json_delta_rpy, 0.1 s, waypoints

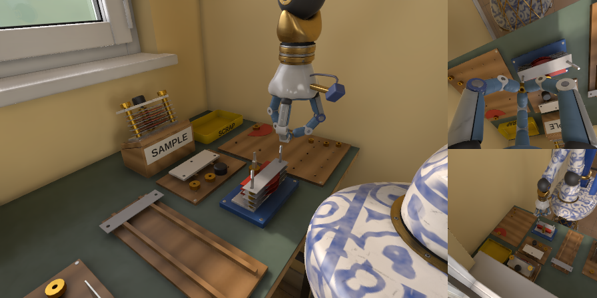R 338 -89 127, 0 -1 -100, 78 62 0, 10, tips 0 -14 131, 11 6 132, -11 6 132. Base. Camera 149 348 365, 56 -67 -49, -78 -62 -5

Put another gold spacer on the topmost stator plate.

{"arm": {"position": {"x": 6.6, "y": 56.2, "z": 0.0}, "rotation": {"roll": 0.7, "pitch": 0.1, "yaw": -0.7}, "grip": 0.00, "thumb": {"thumb_x": 0.0, "thumb_y": 5.8, "thumb_z": -3.3}, "index": {"index_x": -9.0, "index_y": -5.1, "index_z": -7.2}, "middle": {"middle_x": 8.9, "middle_y": -5.1, "middle_z": -7.2}}, "base": {"forward": -0.2, "left": 0.0, "turn_left": 0.0}}
